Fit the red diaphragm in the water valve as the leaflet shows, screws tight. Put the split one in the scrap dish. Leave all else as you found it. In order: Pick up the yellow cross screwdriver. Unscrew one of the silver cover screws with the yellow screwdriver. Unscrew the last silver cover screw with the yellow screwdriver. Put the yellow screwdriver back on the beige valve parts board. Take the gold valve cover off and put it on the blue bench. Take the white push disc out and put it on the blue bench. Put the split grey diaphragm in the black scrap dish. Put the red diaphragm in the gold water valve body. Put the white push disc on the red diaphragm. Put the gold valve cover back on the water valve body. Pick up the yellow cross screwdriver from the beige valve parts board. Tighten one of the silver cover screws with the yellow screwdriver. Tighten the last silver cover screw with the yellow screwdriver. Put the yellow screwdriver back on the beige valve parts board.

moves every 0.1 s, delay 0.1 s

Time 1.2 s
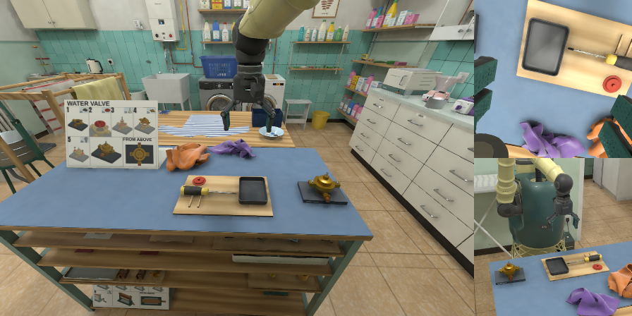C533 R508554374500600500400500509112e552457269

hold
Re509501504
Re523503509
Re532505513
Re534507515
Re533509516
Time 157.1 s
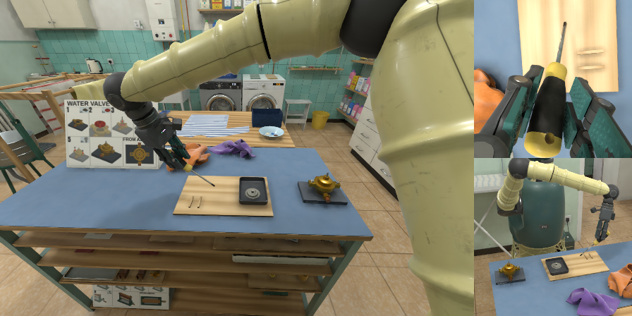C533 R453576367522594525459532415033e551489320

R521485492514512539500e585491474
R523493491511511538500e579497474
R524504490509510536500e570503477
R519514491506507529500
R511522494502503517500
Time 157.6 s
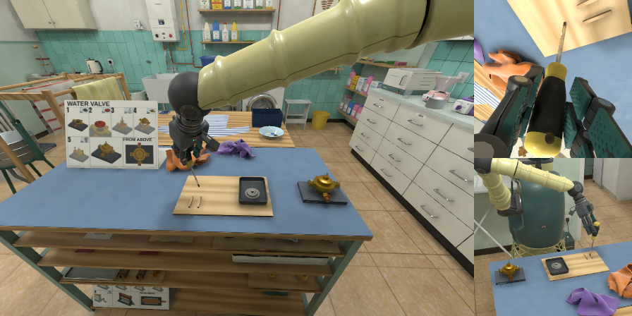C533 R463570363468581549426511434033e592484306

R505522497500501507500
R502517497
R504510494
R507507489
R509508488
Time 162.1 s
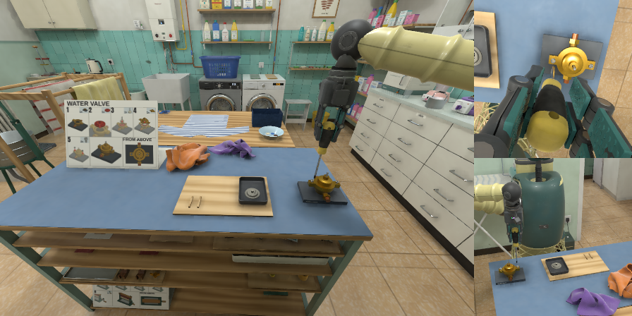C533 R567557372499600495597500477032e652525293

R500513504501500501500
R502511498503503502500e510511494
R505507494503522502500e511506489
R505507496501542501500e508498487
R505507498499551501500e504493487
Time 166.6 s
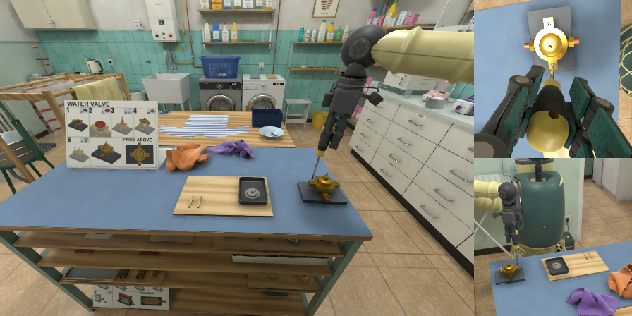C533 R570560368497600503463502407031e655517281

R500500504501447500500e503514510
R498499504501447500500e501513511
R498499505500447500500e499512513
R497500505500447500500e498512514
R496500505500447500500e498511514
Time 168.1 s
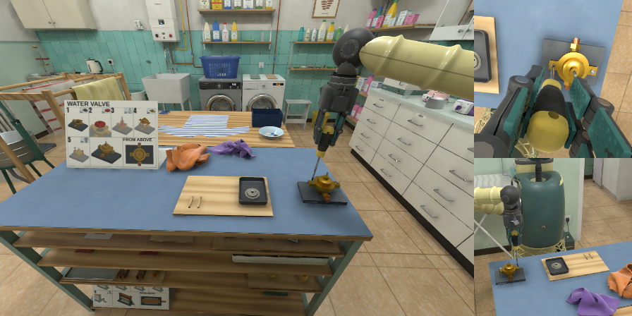C533 R568561373497600497597503476031e655529293

R500507497501521499500
R503507499499542500500e503495491
R505507498499552501500e503495490
R503507496500553500500e503493488
R503507496500553500500e502491489
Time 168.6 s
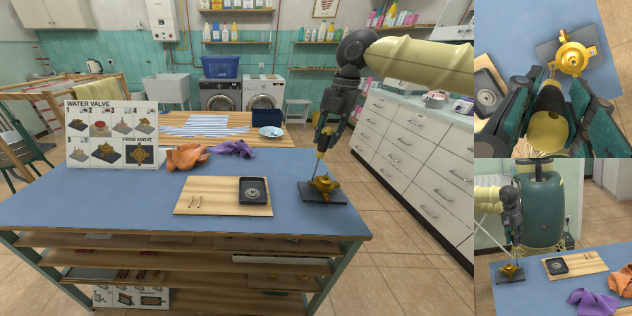C533 R569561372496600500566503425031e656527290

R502507497499553500500e500490490
R501507496499553500500e499489490
R499507495500553499500e498488491
R498507495500553499500e497486492
R498507497499553500500e494484493
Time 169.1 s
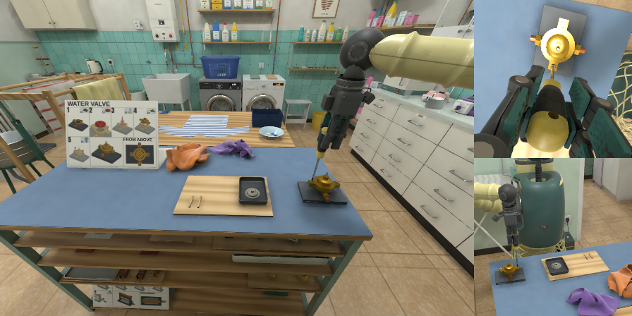C533 R570562369498600503476503403031e656521284

R497507497499553500500e493484493
R495506498499553499500e491483495
R494506498499553499500e490482496
R495506499499553500500e489480495
R495506500499555500500e487479495
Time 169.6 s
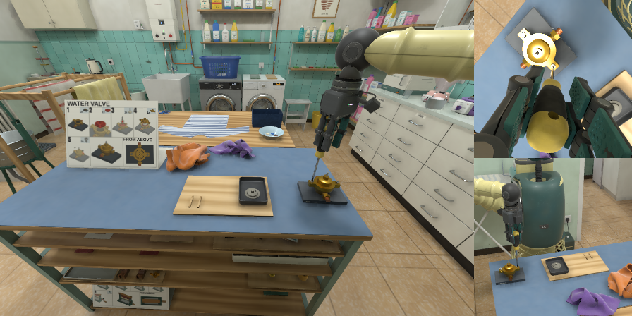C533 R568561367501600503406502466031e652511280

R495506500499555500500e486479496
R495506501499555500500e484478496
R495506502499556500500e482478496
R495506503499557500500e480477497
R496506504499558500500e479476496
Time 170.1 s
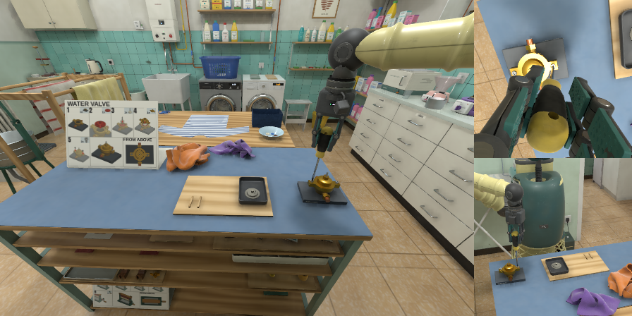C533 R565561368503600501422501562031e644499277

R497506505499558500500e478476496
R499506505499558501500e476476495
R500506506499558501500e475476494
R501506506499556500500e475477494
R502502503499533500500e484486496
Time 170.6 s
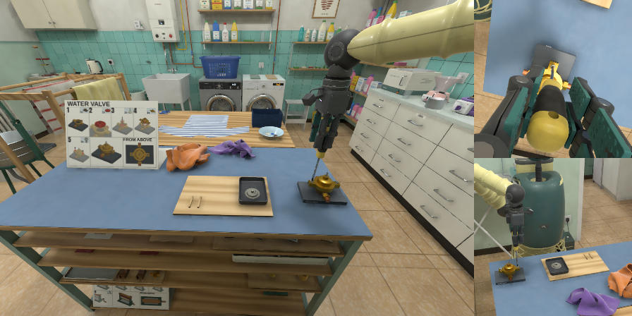C533 R564562371501600498516502599031e631486274

R500497500499505499500
R499495496500476499500e511509503
R499496494500454499500e521520507
R500499494500444500500e525525508
R501501495499443500500e524526508
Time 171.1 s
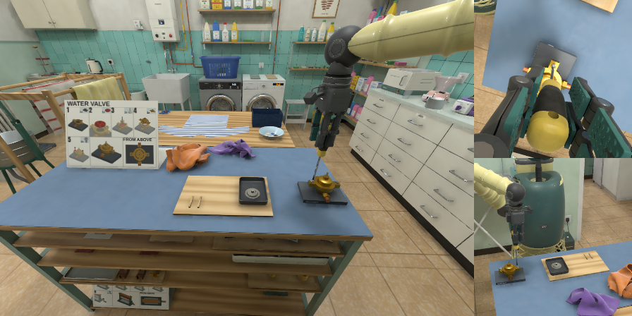C533 R564560369503600499488502599031e632486273

R502500494500443500500e523525508
R502500495500444500500e522525506
R504499496500444500500e520524506
R505500499499444500500e518524506
R505500498500446500500e516523506
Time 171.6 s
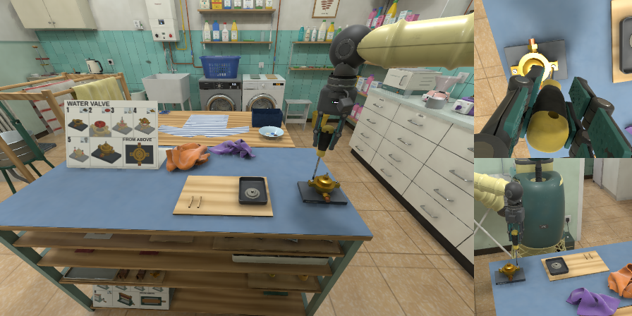C533 R566560367503600501408502539031e644500277

R505500499500447500500e515523506
R505499501500447500500e513521506
R505500502500447500500e511520507
R504500503500447500500e510519507
R503500503500447500500e508518508
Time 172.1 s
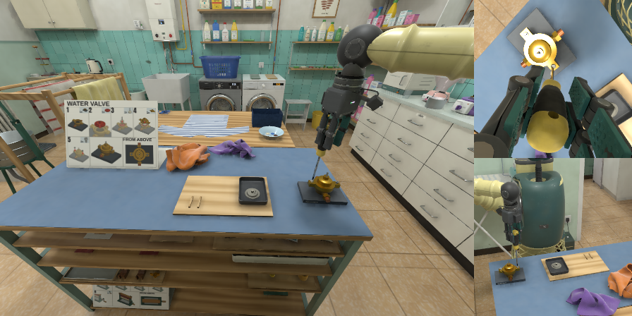C533 R569560367500600503417502444031e652512280

R502500505500447500500
R502500505500447500500e505517509
R502500504501447500500e505517509
R500501504501447500500e504516510
R499500505500448500500e501513511
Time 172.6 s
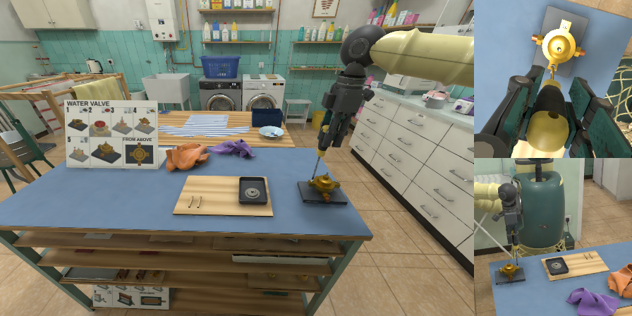C533 R570560369498600502502502400031e655521284

R498500505500448500500e500512511
R497500505500447500500e499512512
R496500504500447500500e498511513
R494501503500447500500e498511513
R494502502500453500500e498508510
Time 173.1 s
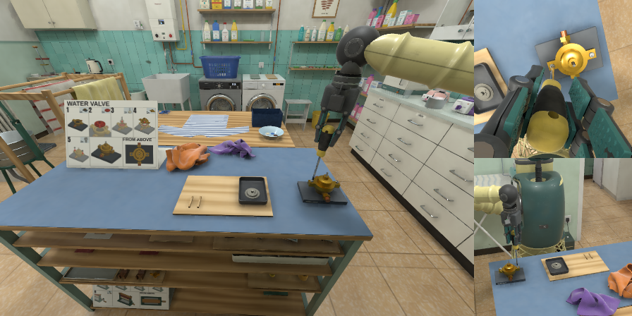C533 R569560372497600499584502446031e656528290

R497506501500473500500e500507506
R500509500500498500500e502505500
R502507498500526500500e503499494
R503506497500545500500e503494490
R503506498499553500500e503491489
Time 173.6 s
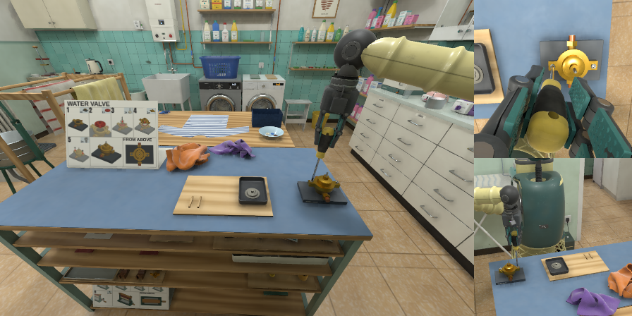C533 R569562372497600500588503453031e656530292

R503506497499554500500e502491489
R502506495500554500500e502491488
R501506495500553500500e501490488
R500506495500554500500e499488490
R499506496499554500500e498487491
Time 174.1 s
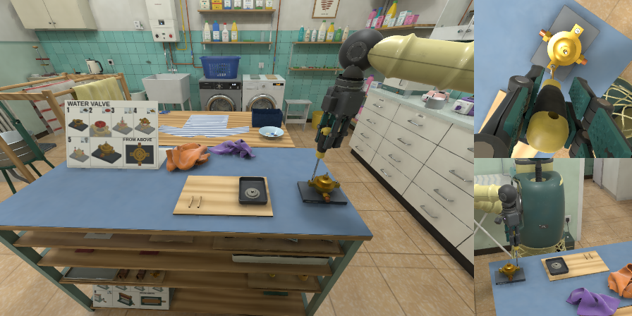C533 R570562370497600502511503401031e656524286

R499506496499554500500e497487492
R498506496499553500500e496486492
R497506496499554500500e494484493
R495506497499554499500e492482494
R494506498499553499500e490482496
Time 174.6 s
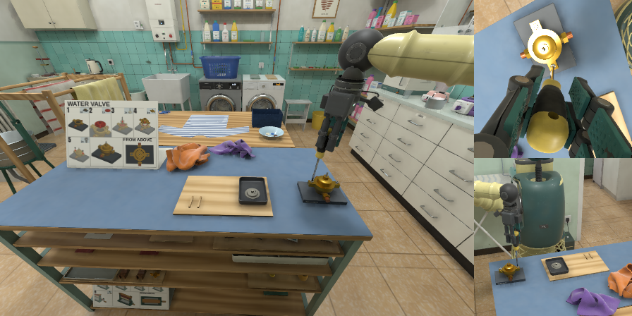C533 R569562367499600504424502436031e654516281

R495506498499554500500e488481496
R495506500499554500500e488480496
R494506501499554500500e486480497
R494506502499555500500e484479497
R496506502499556501500e483478496
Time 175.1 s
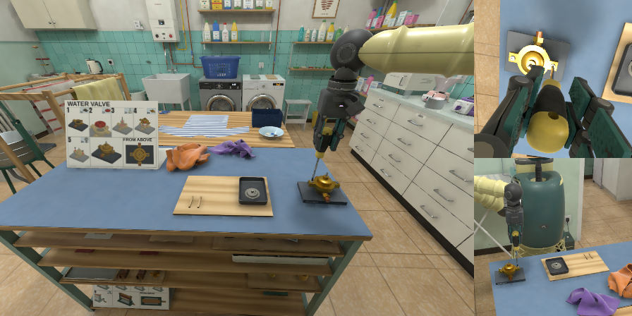C533 R566562367503600502404502527031e648505279

R496506503499557501500e483478496
R497506504499558501500e480477496
R497506505499559501500e478476496
R499506505499559501500e478477496
R501506506499559501500e477477495
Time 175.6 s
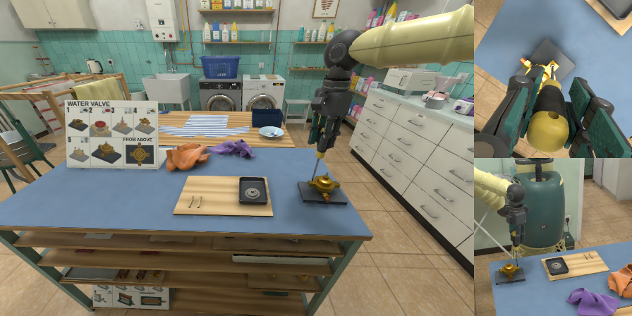C533 R564562369503600499476501597031e638492276

R501506505499555500500e477479494
R500501502
R501497500499505500500
R501495499499496500500
hold
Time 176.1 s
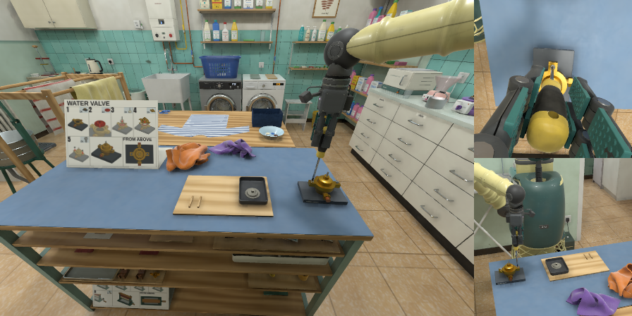C533 R564561371501600498530502595031e629484273

hold
R500500500500500500500
R501500500
R499500500500497500500
R498500498500478500500e510510504
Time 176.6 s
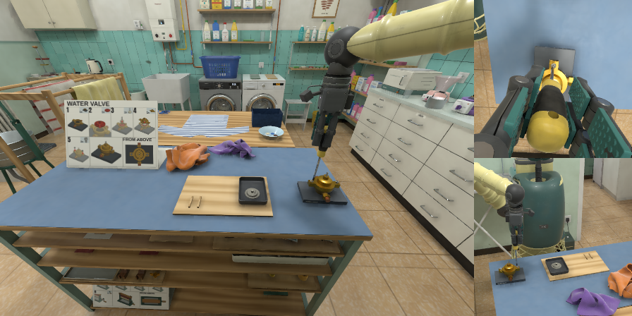C533 R564561371501600497529502596031e629484273

R498500496500456500500e520520507
R500500494500445500500e524525508
R501499494500442500500e524525507
R502499494500443500500e522525506
R503500496499444500500e520524506
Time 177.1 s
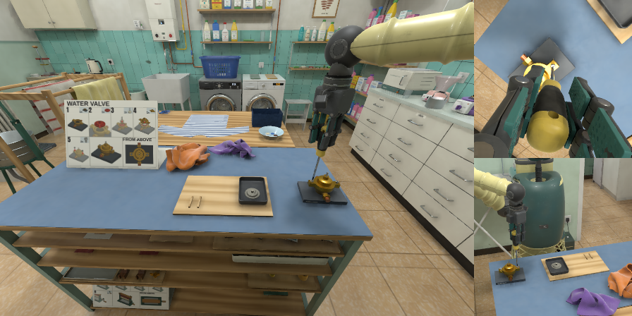C533 R564560368503600500446502584031e639494276

R504500497499445500500e519524506
R505499497500445500500e518523505
R506499498500445500500e517523504
R506500499500446500500e515522505
R506501501500447500500e513521505
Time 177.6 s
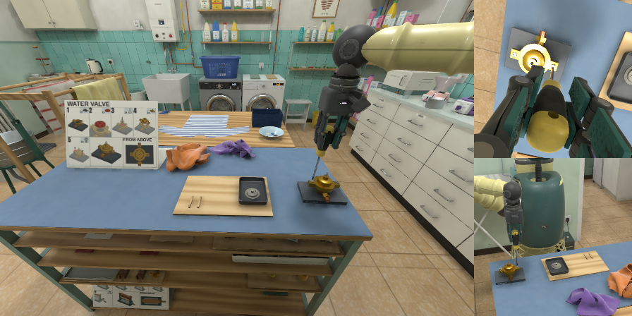C533 R567560367502600502400502498031e649506279

R505501502500447500500e511520506
R504501502500447500500e509519507
R504500504500447500500e508518507
R504500505500447500500e506517507
R503500505500447500500e505516508
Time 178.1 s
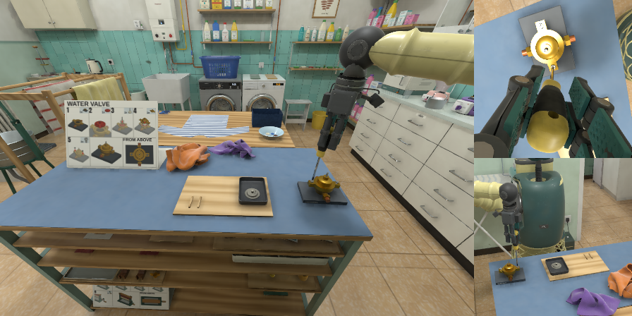C533 R570561368499600503447502415031e655517282

R501500504501447500500e504515509
R500500504501448500500e502514510
R499500506500448500500e501513511
R497500506500447500500e499512513
R496499506500447500500e498511513
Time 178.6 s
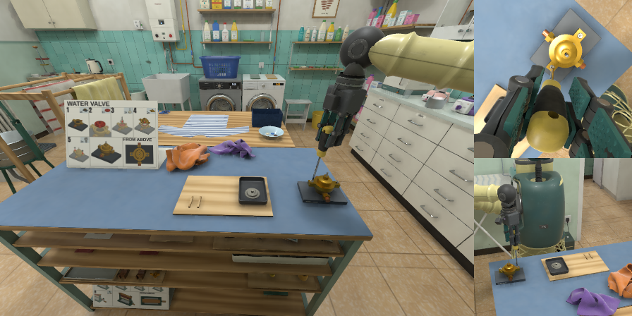C533 R570561371497600501541502409031e656525287

R495499504500447500500e497509512
R494499503500447500500e497509512
R494501501501455500500e498509510
R497507501500476500500e500508506
R500509499500501500500e502504500
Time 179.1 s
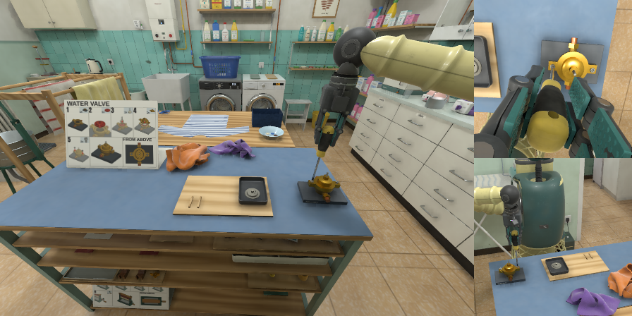C533 R568561373497600499597502475031e655530293

R502506498500528500500e503498494
R504506497500546500500e503494490
R504506497499553500500e503492488
R503506496499554500500e502490488
R502506494500554500500e502490488
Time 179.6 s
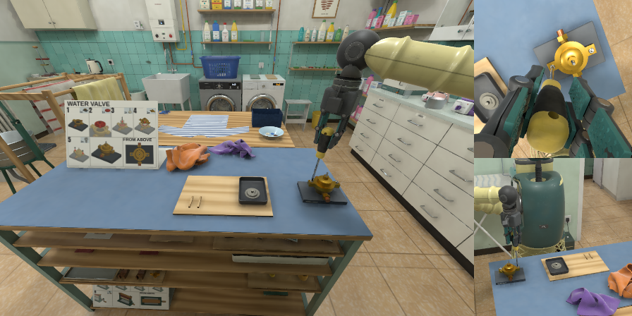C533 R570562372497600501562503422031e656528290

R501506494500553500500e501490489
R500505495499553500500e500489490
R499505495499553500500e497487492
R499505495499554500500e497486491
R498505496499554500500e495485493
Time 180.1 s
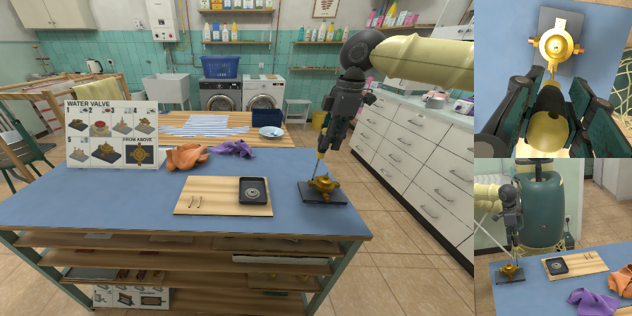C533 R570562368498600504470503405031e657522284

R496505496499554500500e493484495
R494505497499554499500e491482496
R494505497499553499500e489481496
R495505499499553500500e488481496
R495505500499553500500e488481497
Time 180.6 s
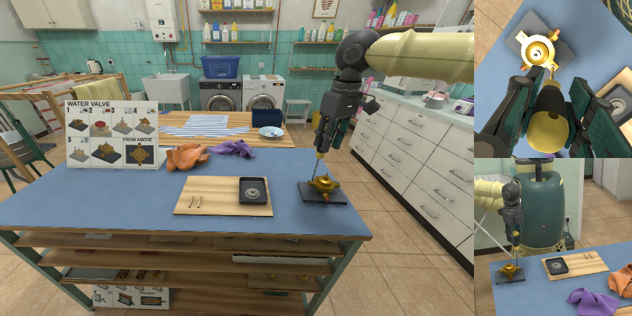C533 R568562367501600504404502471031e653513280

R494505501499554500500e486479498
R494505502499555500500e484478498
R495505504499556500500e482478498
R496505505499556501500e482478497
R496505506499556500500e481478497
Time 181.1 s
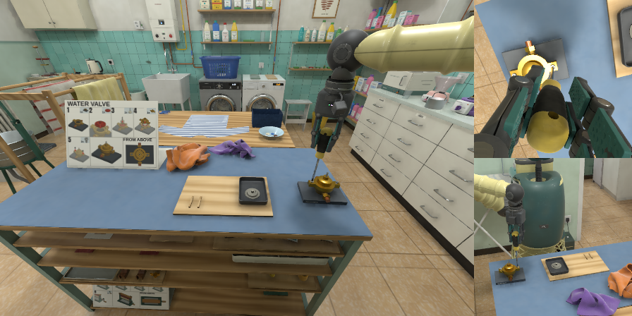C533 R565562368503600501424502565031e645502279

R497505505500557500500e480477496
R498505506500558500500e479477494
R500505506500558500500e478477494
R501504506500555500500e479478493
R501500503500532500500e487486495
